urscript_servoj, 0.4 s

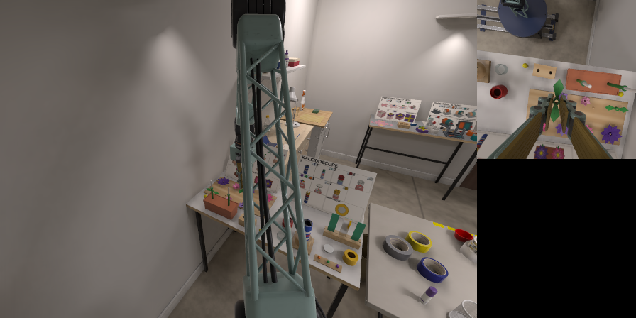R joints 56 40 108 -1 32 35, 435 -617 216, -1 -1 -100, 100 0 -1, 16. Torso joints 230. Base. Camera 26 132 884, 44 -74 -51, -86 -51 0
servoj([0.9839, 0.6921, 1.8911, -0.0261, 0.5550, 0.6123])
rq_move(232)
set_torso([0.230])
set_base([0.000, 0.000, 0.0000])

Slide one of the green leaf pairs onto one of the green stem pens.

servoj([0.9146, 0.6692, 1.8614, 0.0035, 0.6080, 0.6344])
rq_move(255)
set_base([0.000, 0.000, 0.0001])
